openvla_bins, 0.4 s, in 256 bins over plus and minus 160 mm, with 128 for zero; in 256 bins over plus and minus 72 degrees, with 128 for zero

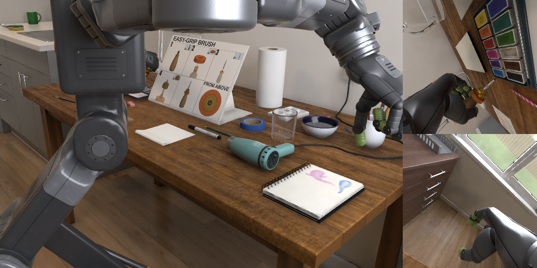R 282 17 579, -1 93 37, 71 27 -65, 59, tips 15 10 124, 24 84 125, 6 84 125, -10 40 66, -21 39 59. L -266 -317 1818, -38 6 92, -92 -15 -37, 23, tips 15 -26 125, 21 -62 125, 4 -65 125, -12 -65 121, -27 -60 109. Base. Camera 476, 0 -93 -37

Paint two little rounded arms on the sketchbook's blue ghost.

128 128 128 128 128 128 159 128 128 128 128 128 128 128 128 128 128 128 128 128 128 128 129 131 130 128 128 128 21 128 128 128 128 128 128 128 128 128 128 128 128 128 128 128 128 128 128
